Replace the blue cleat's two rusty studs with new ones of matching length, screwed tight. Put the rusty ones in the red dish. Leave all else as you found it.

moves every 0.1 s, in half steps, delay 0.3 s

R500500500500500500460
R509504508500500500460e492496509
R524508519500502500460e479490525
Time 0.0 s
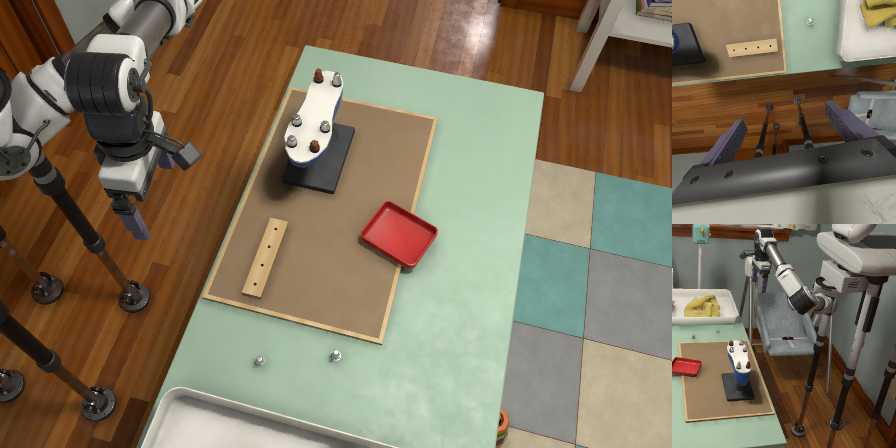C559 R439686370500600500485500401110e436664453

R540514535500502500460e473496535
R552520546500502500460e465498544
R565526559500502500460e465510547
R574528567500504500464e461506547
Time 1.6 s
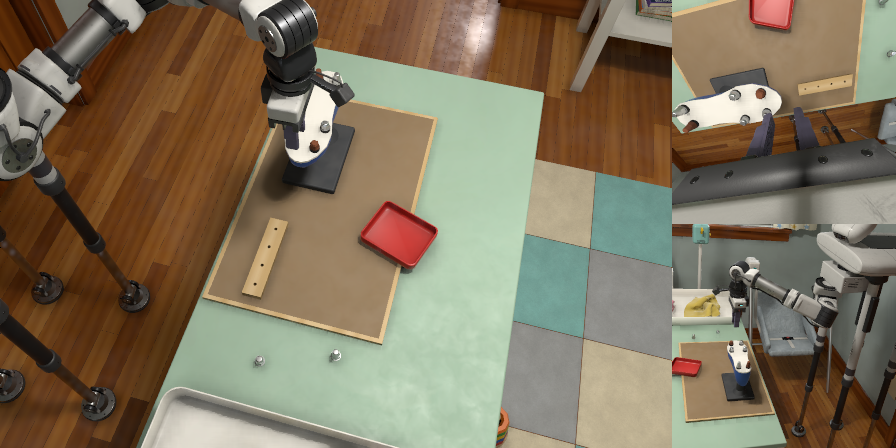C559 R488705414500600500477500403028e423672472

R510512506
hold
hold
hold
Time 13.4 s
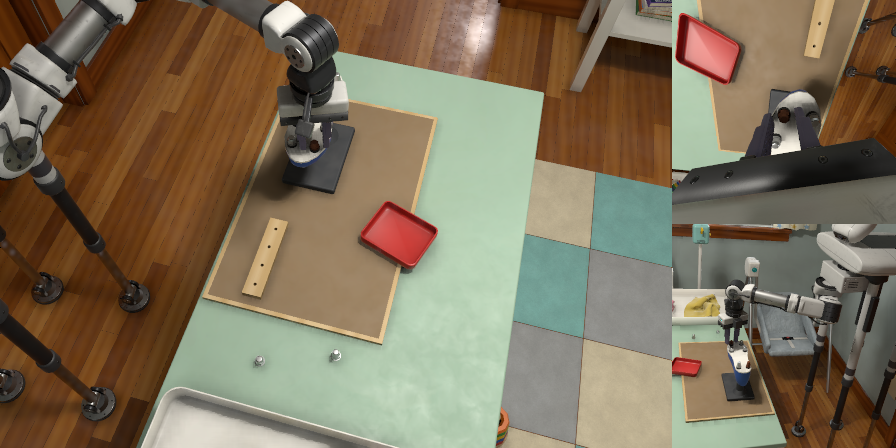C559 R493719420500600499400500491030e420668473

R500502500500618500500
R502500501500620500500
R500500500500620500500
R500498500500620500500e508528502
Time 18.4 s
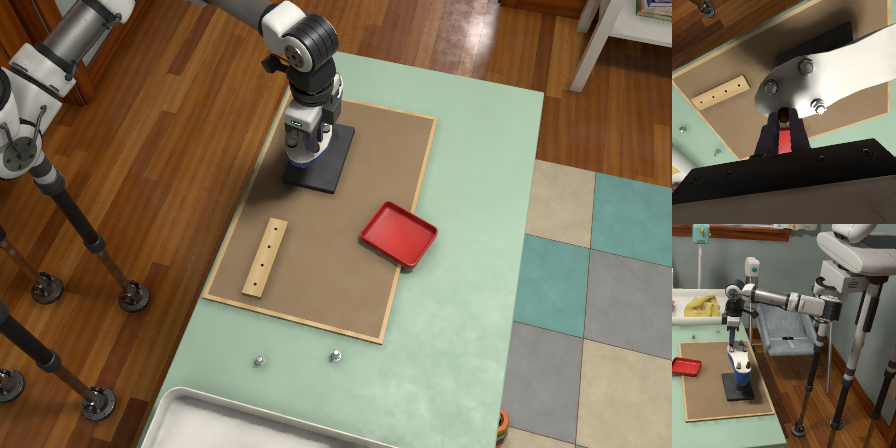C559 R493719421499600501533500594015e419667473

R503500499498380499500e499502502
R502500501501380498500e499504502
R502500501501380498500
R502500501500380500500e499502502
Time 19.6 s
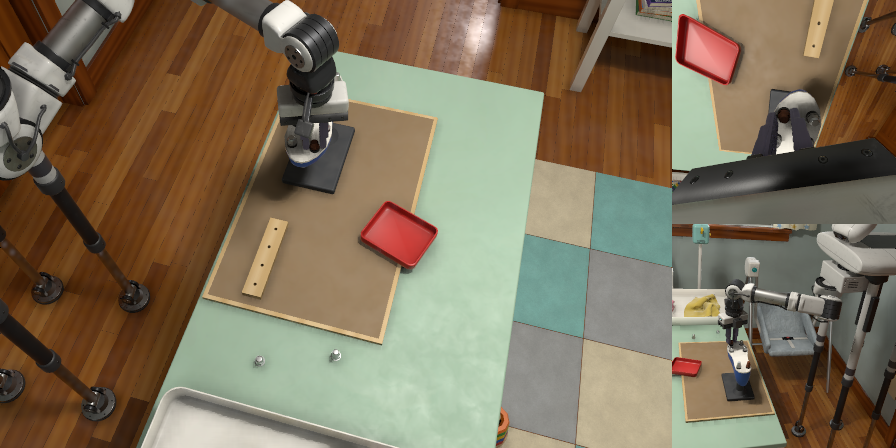C559 R493719420500600500400500491026e419666472

R500500500500618500500
R499500502500620500500
R500502500500620500500e509534505
R501502498500620500500
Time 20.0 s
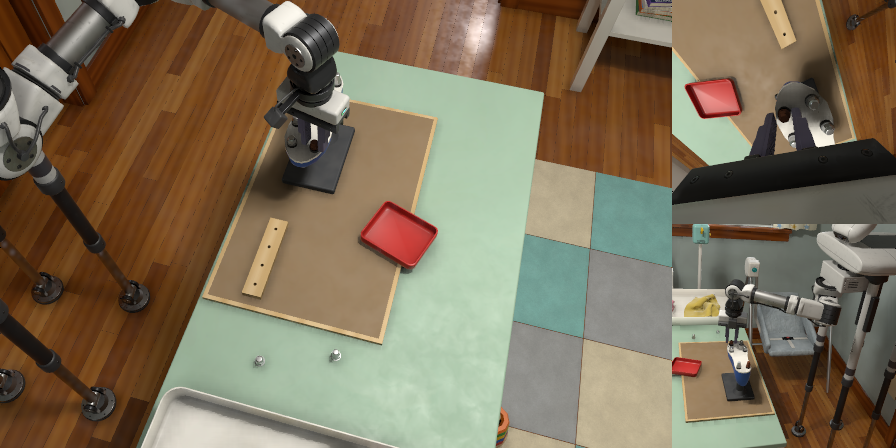C559 R493719421499600500417500556023e420670473

R500502500500620500500
R500500500500620500500
R500500500500620500500e500498500
R501500498500620500500
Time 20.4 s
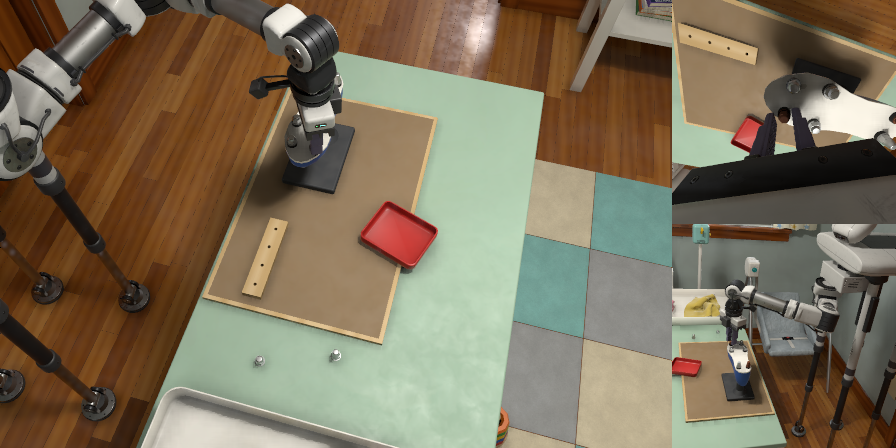C559 R493719421499600500487500599023e422676474

R500498500500620500500
R499500502500620500500e498508503
R500500500500620500500e496488500
R500500500500620500500
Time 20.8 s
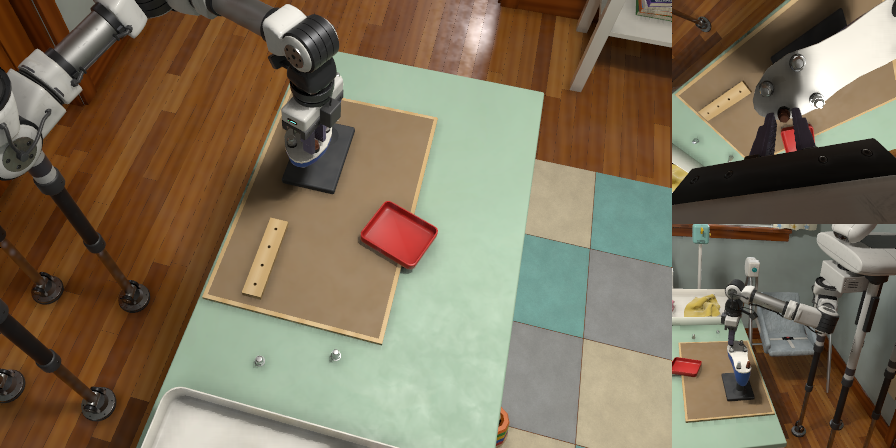C559 R493719421500600501564499576023e423677474

R498500499500620500500
R500502500500620500500e499502502
R500500500500620500500e496488500
R500498500500620500500
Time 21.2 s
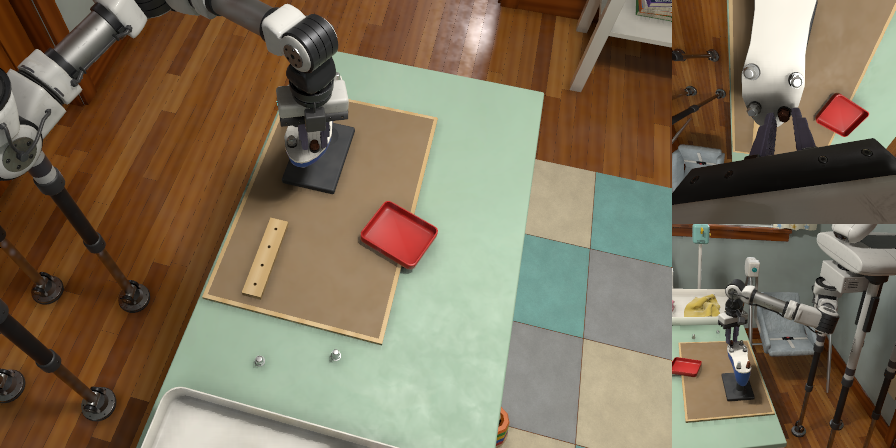C559 R493719421501600500600499503023e422677475

R500500500500620500500
R502502501500620500500e501496498
R500502500500620500500
R500500500500618500500e500500500
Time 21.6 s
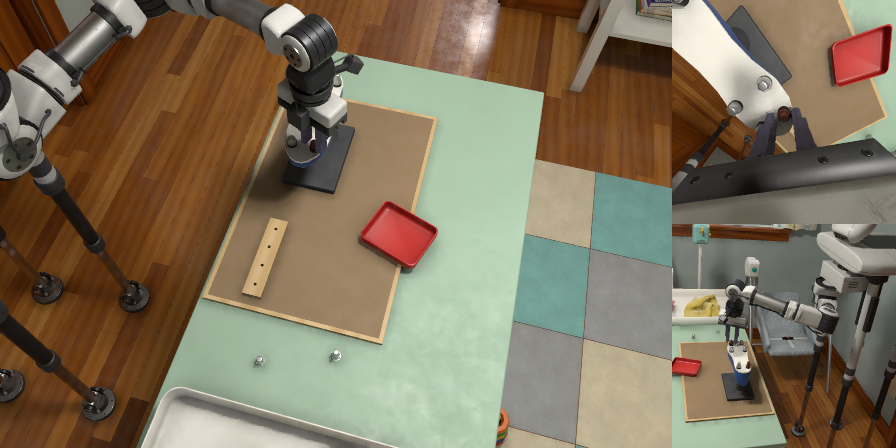C559 R493719421501600500570499428023e422678475

R500502500500610500500
R500500500500594500477
R498500499500560500500
R500500500502528501500
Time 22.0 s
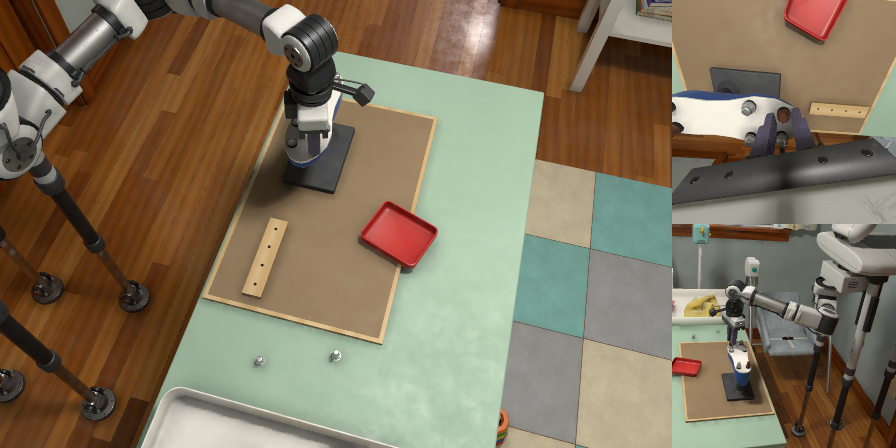C559 R493720421500600499495499400023e423679475

hold
hold
hold
hold
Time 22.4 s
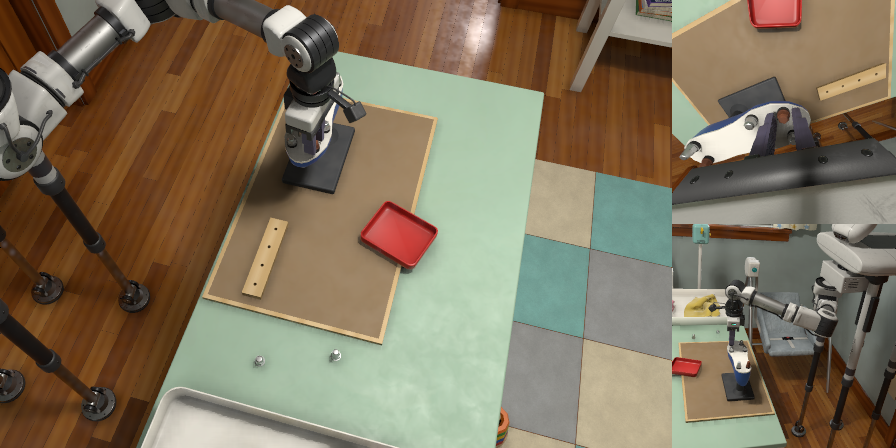C559 R493720421500600500459499409020e423681475

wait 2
R501500498498486499500
R501500498498466499500
R501500498500432500500
R500500500500402500500
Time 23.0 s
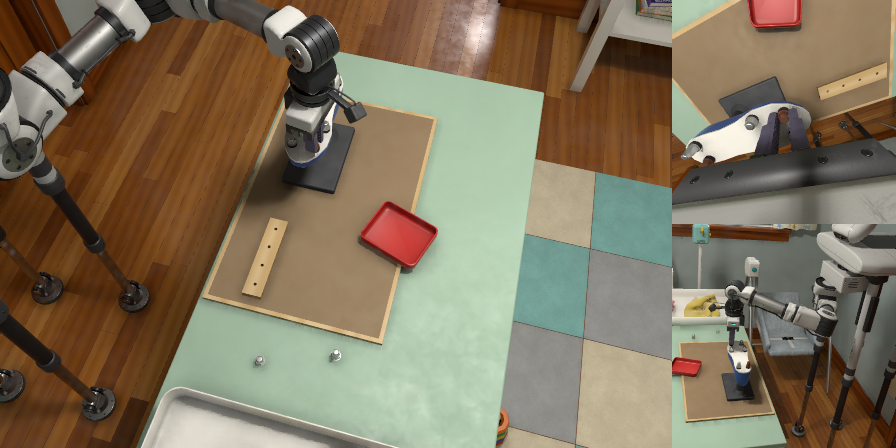C559 R493720421500600500459500409015e423680475

R500500500500384500500
R501500498500380500500
R501500498500380500500
R501500498501382498500
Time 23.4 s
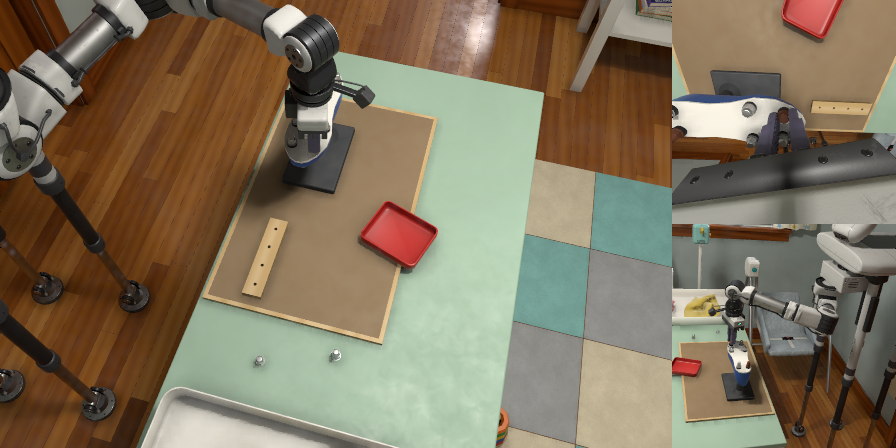C559 R493719421500600500511499401015e423678475

R501500498501382498500
R501500498500380500500
R500500500498380499500
R500500500498380499500
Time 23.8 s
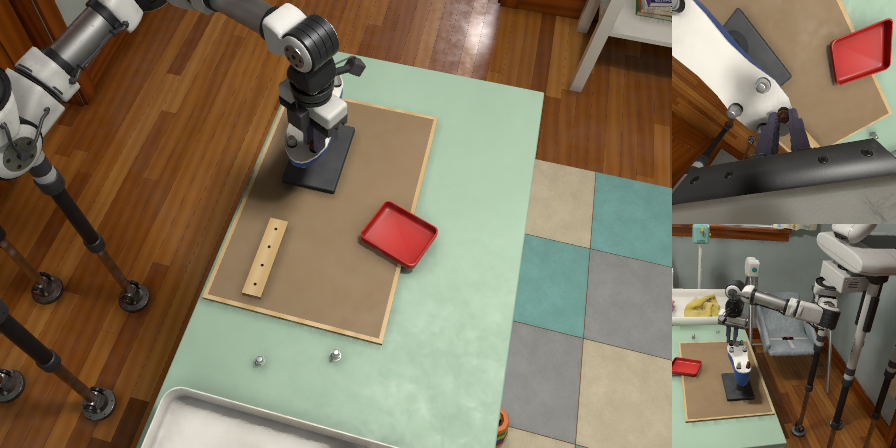C559 R493719421501600501580500440015e421674474

R500500500500380500500e497490498
R500500500500380500500
R500500500500380500500e498494499
R500500500500380500500e502504501
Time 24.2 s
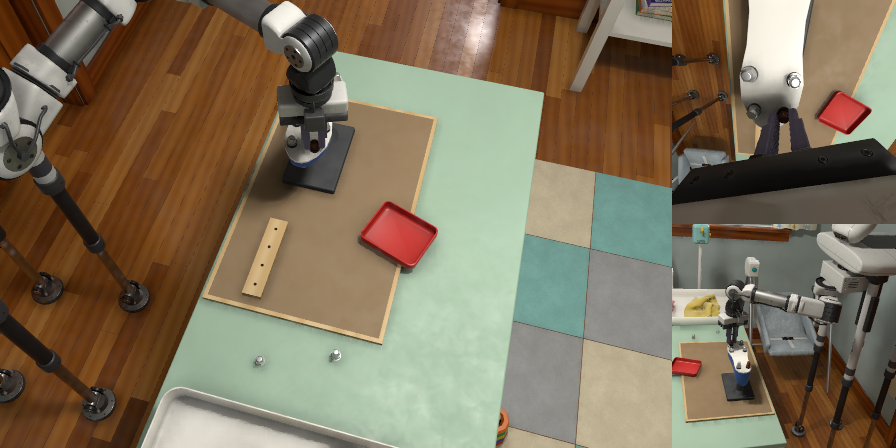C559 R493719421500600500598499520015e420668473

R500500500500380500500
R500500500500380500500e500502500
R500500500500380500500e499504502
R499498502500382500500
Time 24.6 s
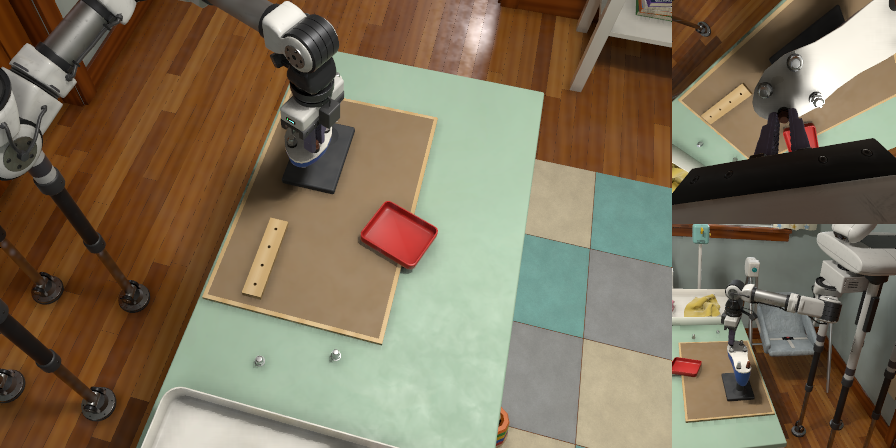C559 R493719421500600501551500586015e420667473

R500498500500380500500e502502501
R500498500500380500500
R500498500500380500500e501498498
R500500500500380500500e503504499
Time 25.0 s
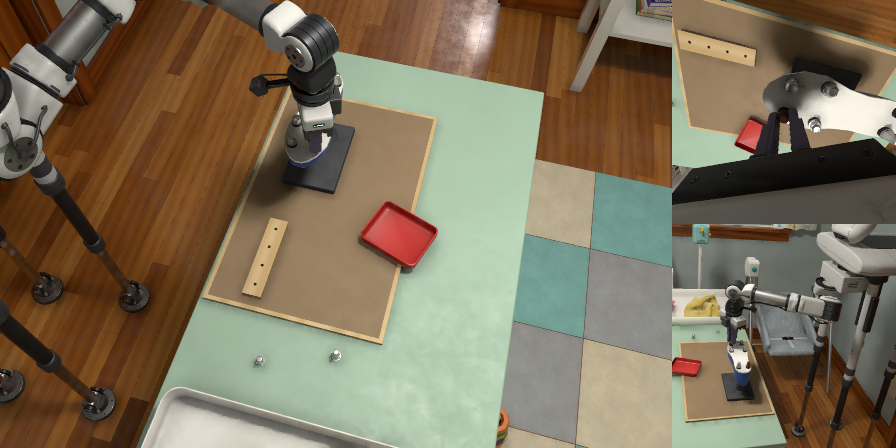C559 R493719421500600500472500596015e419667473

R500498500502380501500
R500498500500386500500e500498500
R500498500500412500500e503510502
R500498500500444500515
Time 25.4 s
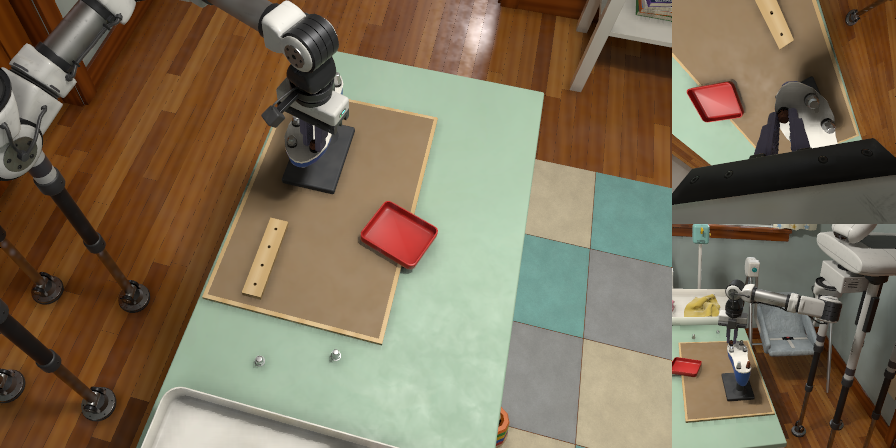C559 R493719421500600500410500543015e419667473

R500498500500472500508
R500498500500494500500
R500498500500532500500
R500498500500570500500
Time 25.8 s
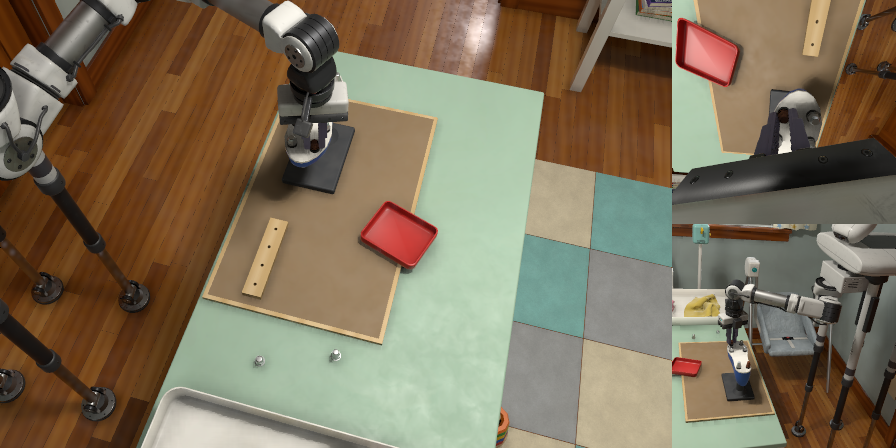C559 R493719421500600500400500490015e420668473

R500502500500600500500
R500502500500614500500e510534506
R500502500500618500500
R500500500500620500500
